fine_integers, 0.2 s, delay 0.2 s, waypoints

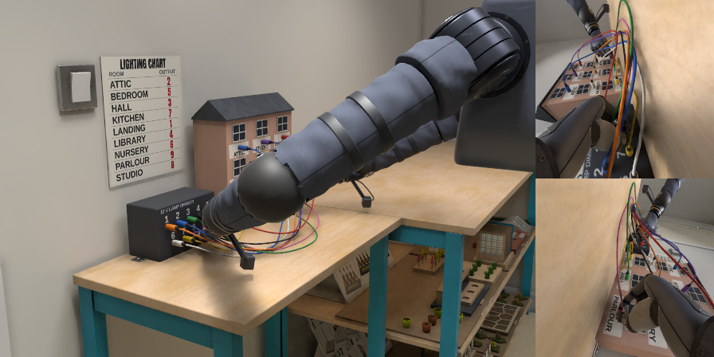R 663 -222 819, 88 11 -46, -6 99 14, 0, tips 15 36 124, 16 56 126, 6 45 63, -10 43 56, -22 42 51. L 649 158 812, 86 -4 -52, -4 99 -14, 0, tips 13 -39 124, 18 -55 125, 6 -46 62, -10 -43 56, -22 -42 51. Base. Camera -182 1057 1199, 57 -79 -21, -81 -58 -1
66253,-22180,81876,269,20514,1768,7,1519,3569,12437,1586,5629,12606,634,4522,6292,-998,4329,5601,-2172,4152,5081,64899,15773,81168,-1291,21106,-1238,0,1322,-3945,12372,1826,-5497,12479,618,-4564,6229,-1011,-4323,5570,-2196,-4175,5098,0,0,0

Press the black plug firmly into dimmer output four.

66416,-22064,81676,286,20537,1751,0,1759,5672,11637,2022,3484,11686,630,4525,6290,-1011,4355,5588,-2133,4154,5078,65945,16030,81568,-1449,20986,-1249,0,1745,-5920,11573,1981,-3730,11726,633,-4543,6244,-1027,-4349,5577,-2160,-4173,5101,-1,0,-4
